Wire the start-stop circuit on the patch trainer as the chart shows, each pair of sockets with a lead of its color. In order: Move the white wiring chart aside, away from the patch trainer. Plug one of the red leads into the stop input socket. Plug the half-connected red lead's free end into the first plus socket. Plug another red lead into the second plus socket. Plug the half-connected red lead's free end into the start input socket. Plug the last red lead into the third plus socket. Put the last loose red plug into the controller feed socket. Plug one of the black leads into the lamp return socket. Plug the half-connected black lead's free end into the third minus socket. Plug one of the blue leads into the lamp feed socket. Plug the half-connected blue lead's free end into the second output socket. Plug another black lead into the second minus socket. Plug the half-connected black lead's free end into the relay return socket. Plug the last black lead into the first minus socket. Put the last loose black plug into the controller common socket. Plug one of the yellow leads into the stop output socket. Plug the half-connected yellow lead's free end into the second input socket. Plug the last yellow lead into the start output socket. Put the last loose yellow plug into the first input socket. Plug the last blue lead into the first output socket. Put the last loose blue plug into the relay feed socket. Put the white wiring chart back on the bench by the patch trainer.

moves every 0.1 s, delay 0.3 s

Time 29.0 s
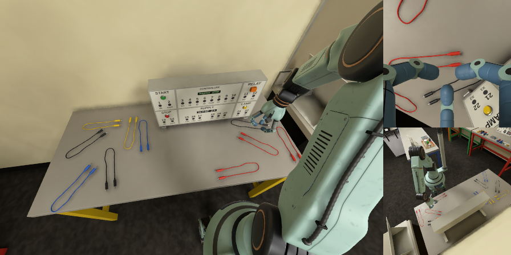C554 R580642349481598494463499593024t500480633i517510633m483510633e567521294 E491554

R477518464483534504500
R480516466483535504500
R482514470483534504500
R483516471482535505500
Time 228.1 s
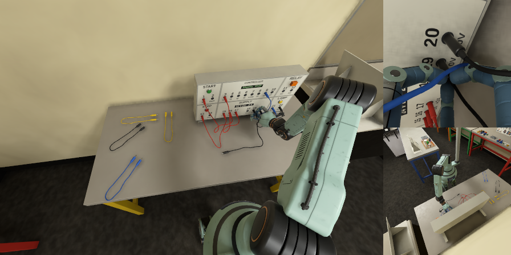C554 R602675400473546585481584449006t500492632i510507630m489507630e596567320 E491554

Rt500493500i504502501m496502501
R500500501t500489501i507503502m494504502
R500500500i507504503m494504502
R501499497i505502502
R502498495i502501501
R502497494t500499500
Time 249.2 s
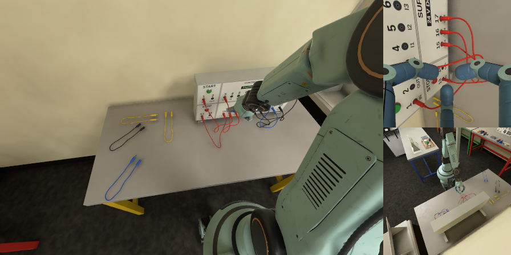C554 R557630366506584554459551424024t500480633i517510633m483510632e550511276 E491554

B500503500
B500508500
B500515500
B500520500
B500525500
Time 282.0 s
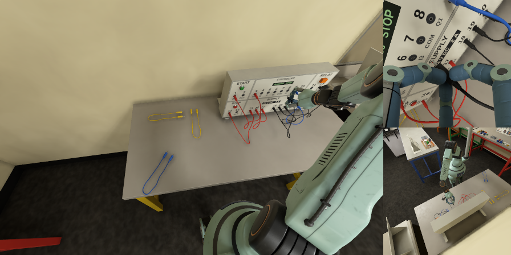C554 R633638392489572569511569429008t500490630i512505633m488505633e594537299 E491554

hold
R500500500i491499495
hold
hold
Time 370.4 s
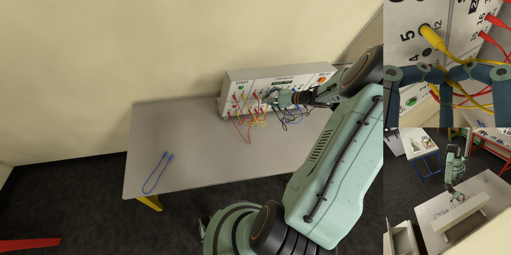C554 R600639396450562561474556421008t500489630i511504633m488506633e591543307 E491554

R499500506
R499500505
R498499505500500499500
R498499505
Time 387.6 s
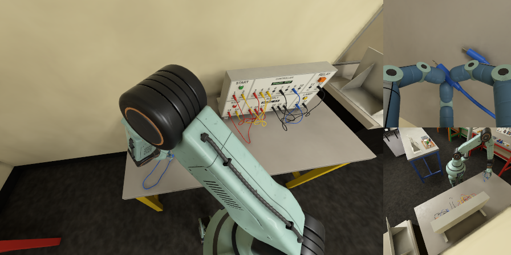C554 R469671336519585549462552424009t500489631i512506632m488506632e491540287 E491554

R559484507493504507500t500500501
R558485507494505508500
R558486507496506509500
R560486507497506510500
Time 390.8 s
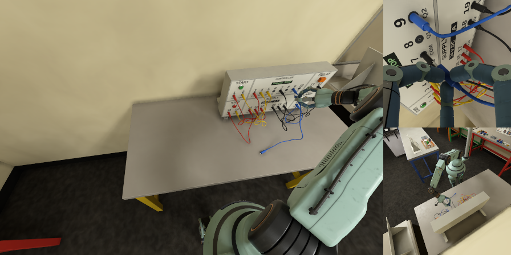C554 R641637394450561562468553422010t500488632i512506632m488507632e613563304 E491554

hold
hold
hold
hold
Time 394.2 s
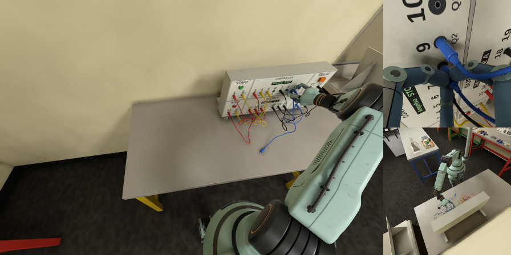C554 R639639409462541583457572445006t500494628i512506633m488506633e610565308 E491554

R501501492m497504500
R500502486t500504501i500502500m500501500
R499503489t500505500i500501500m500501500
R498504495t500505500
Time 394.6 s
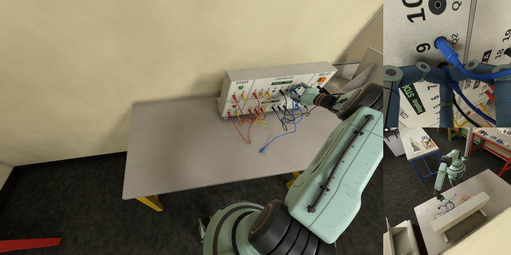C554 R639639409462540583457572445013t500486632i513507632m487507633e610565308 E491554

Rt500505500
Rt500501499i499499499m502499499
R500500500t500503497i496497497m505497497
R500500501
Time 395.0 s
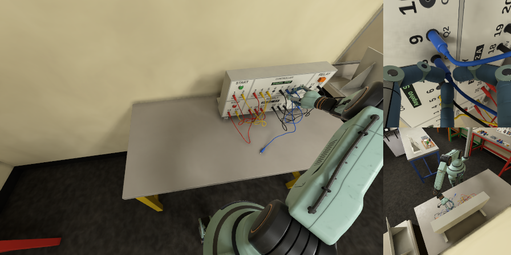C554 R639640405462540583457572446014t500488633i514509632m486509633e610563306 E491554

R500498505t500503498i496497498m504497498
R500497509
R500498509t500501500i498499499m502498499
R500499509i497498499
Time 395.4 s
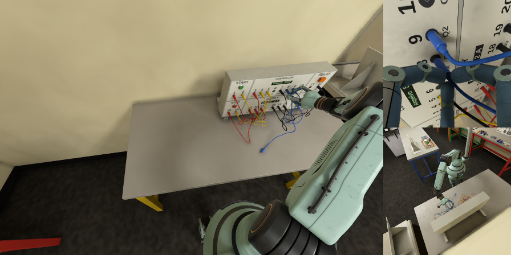C554 R639640405462540583457572446007t500491631i511507630m489507630e611563306 E491554

R499499509t500499502i498499499m501498500
R499499509
R498500508
R496502507
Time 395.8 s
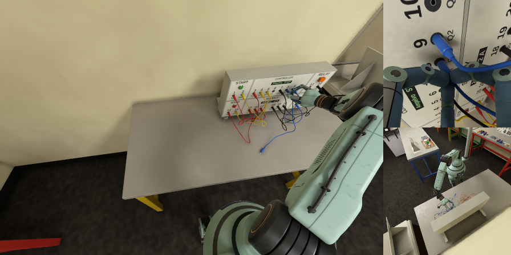C554 R639639407462540583457572445005t500494628i511507630m490507630e610564308 E491554

R497502505
R499501503
hold
hold
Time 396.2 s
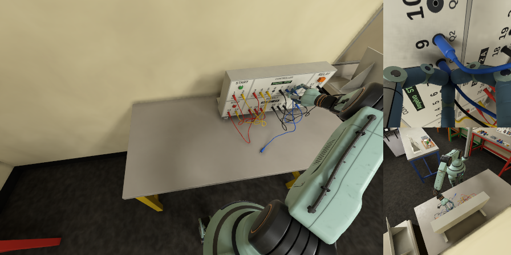C554 R639639408462541583457572445006t500493630i511507630m490507629e610564308 E491554

R500500502m501499500
R500500501i499500500
R500500500t500499500i501501500m499501500
R500501499t500497500i503502500m497502500
R500501498t500495500i504502500m496502500
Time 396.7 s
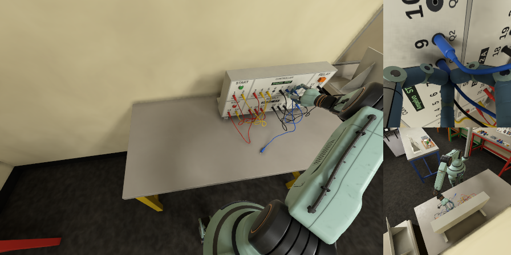C554 R639639407462540583457572445006t500492631i511507630m490507630e610564307 E491554

R501500497t500493500m498501500
R501500496t500494501i501500501m499500501
R500502495t500503502i498499502m501499503
R499503496t500504502
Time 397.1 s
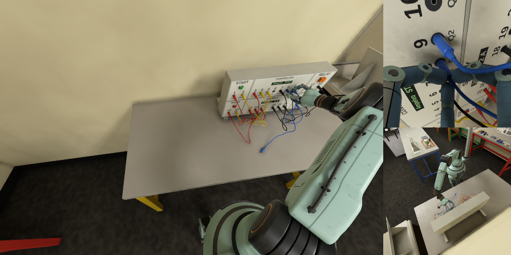C554 R639639407462540583457572445011t500490631i513508630m488508630e610564307 E491554

R498503497i497498501m502498501
Rt500505500i496498500m504497500
Rt500500499i496497500m504497500
R500500501t500500499i496497500m504498500
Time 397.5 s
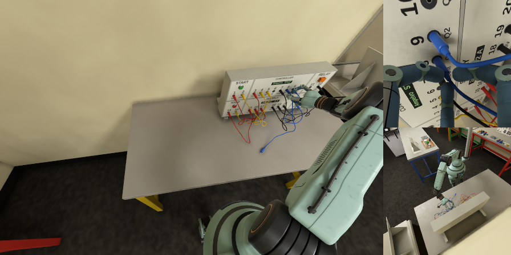C554 R639640405462540583457572446012t500488633i513508632m487508633e611563306 E491554

R500500502i496498500m504498500
R500498506i496498500m502499500
R500497509i496498500m500501500
R500498511t500502498i496498497m504498497
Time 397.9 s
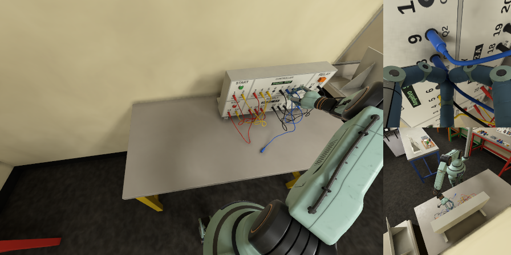C554 R639640405462540583457572446005t500489632i509505632m491505633e611563306 E491554

R500499511t500504498i494496496m507496496
R499499509t500503499i493496494m508495495
R499498509t500501501i495497497m506495497
R500499509
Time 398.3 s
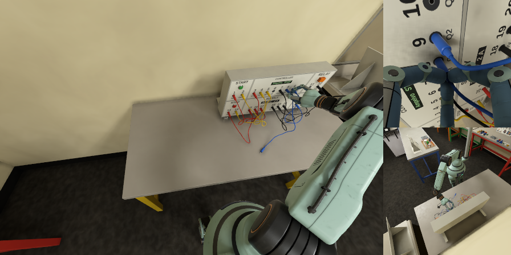C554 R639639407462540583457572445004t500491631i509505633m490506633e610564307 E491554

R500501509
R498502508
R497502508
R496501508
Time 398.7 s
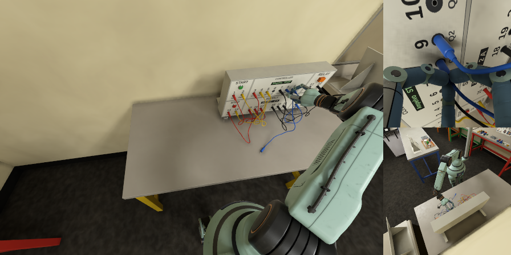C554 R639639408462541583457572445004t500493630i509507633m491508632e610565308 E491554

R497499508
Ri494495497
R498500508
R499501506
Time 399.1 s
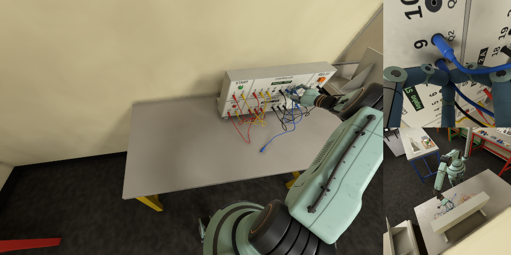C554 R639639408462540583457572445004t500493630i509507633m491508632e610564308 E491554

R500500504
R500500504
hold
hold
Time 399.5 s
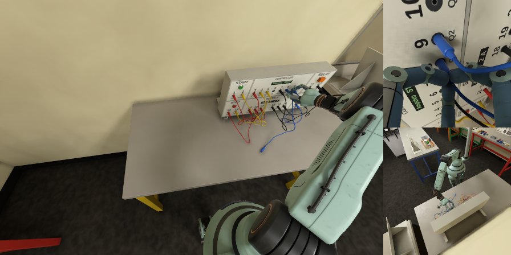C554 R639639408462541583457572445004t500493630i509507633m491507632e610564308 E491554

R500500503t500498501i496496497m505495497
R500500502t500494502i501499498m500498499
R500500501t500489502i506503499m494502499
Rt500488503i508504500m492504500
R501500499t500492501i507504500m492504500
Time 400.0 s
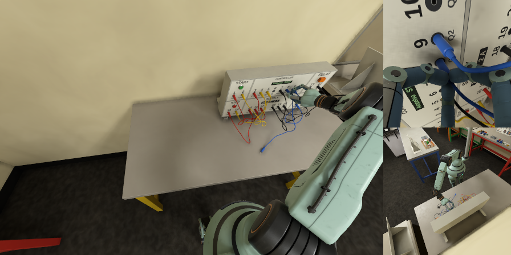C554 R639639407462540583457572445004t500493630i509506633m491507633e610564307 E491554

R502499495m496502501
R503497493
R504495492
R506493490
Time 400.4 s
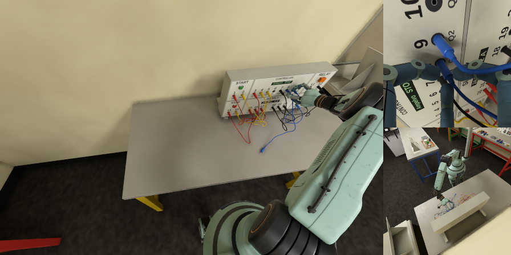C554 R639639407462540583457572445021t500481633i516509632m484509632e610564307 E491554

R508491487500501501500i499500500
R507492486498505503500
R504494485495511506500
R502494479492518510500
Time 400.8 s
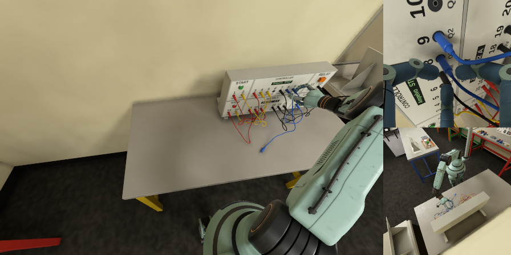C554 R641637403462540583457572446024t500480632i518510632m483510633e611561305 E491554

R501494472489523513500
R500496466487528514500
R499499462486531515500
R496501461486532515500
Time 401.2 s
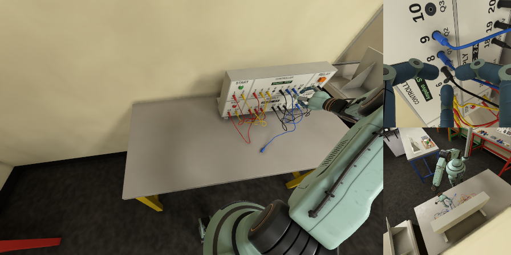C554 R644634396472543586442564449024t500480632i517510632m483510633e609552300 E491554

R494502461486533515500
R491504463487534514500
R490506466487534513500
R488508468488535514500
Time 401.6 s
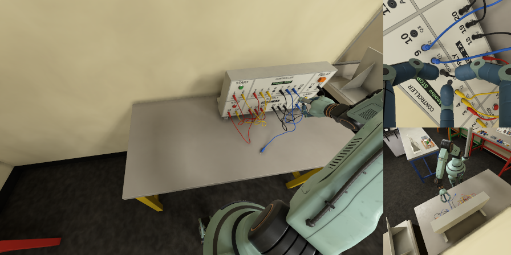C554 R644634380499556583413540472023t500480632i517510632m483510633e598534292 E491554

R486509470488535514500
R485511474488535513500
R484512478489536512500
R482514483489536512500
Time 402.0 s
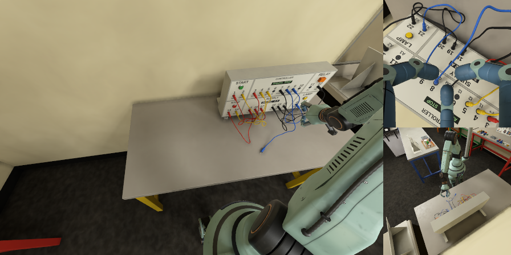C554 R641637365524572565403518515023t500480632i517510632m483510633e586523287 E491554

R482515487490536511500
R481517490490536511500
R481516493490536511500
R481517497490535511500
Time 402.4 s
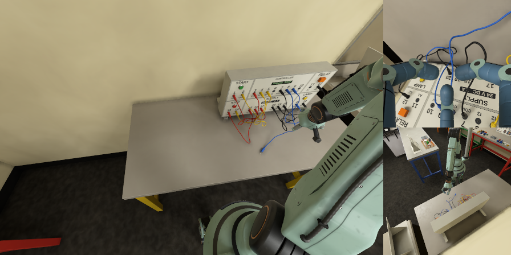C554 R635642354536586536421507561023t500480632i517510632m483510633e577521288 E491554

R482518500490535511500
R482520502490536511500
R482521504490535511500
R482523505489535512500
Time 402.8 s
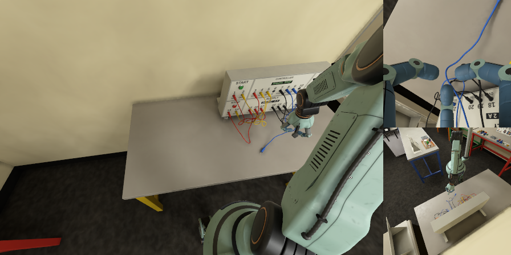C554 R627649349532595504462509592023t500480632i517510632m483510633e576525297 E491554

R483523506488534512500
R484525507487534513500
R485527507487533514500
R487527505488529513500
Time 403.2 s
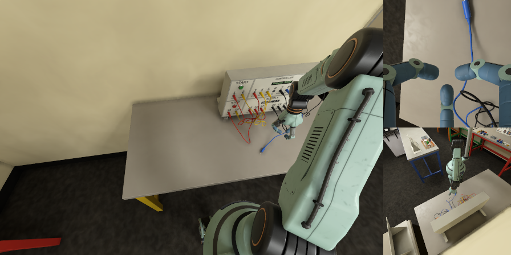C554 R618658349511597477512522597023t500480632i517510632m483510633e580538309 E491554

R489526502488525512500
R493521500491518510500
R496515499494512507500
R498508499497507504500
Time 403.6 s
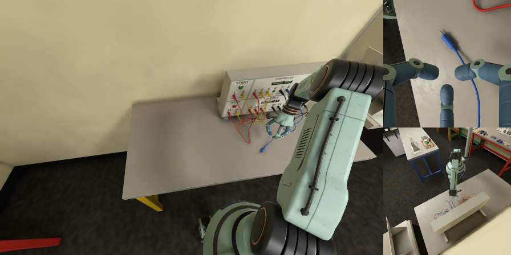C554 R610669351477589461548545575023t500480632i517510632m483510633e589557318 E491554

hold
R500500500500500500500
hold
R500502498
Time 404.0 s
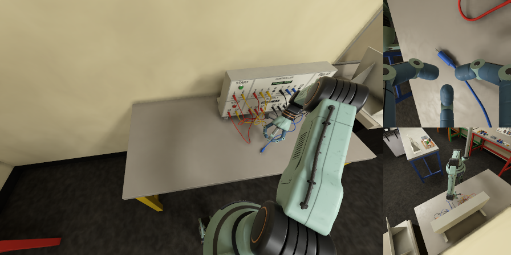C554 R607676351460582459557558559023t500480632i517510632m483510633e595569321 E491554

R497509492
R493517486
R493520485
R494519488
R496517492
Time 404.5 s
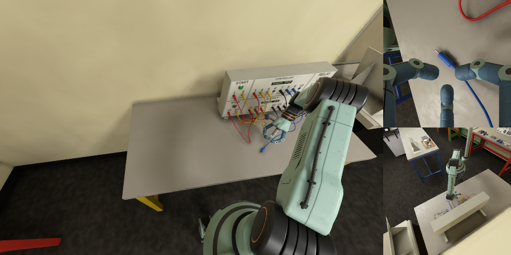C554 R607677350460582459557558559023t500480632i517510632m483510633e595569321 E491554

R498515495500500499500
R499512498
R499509499
R498505498
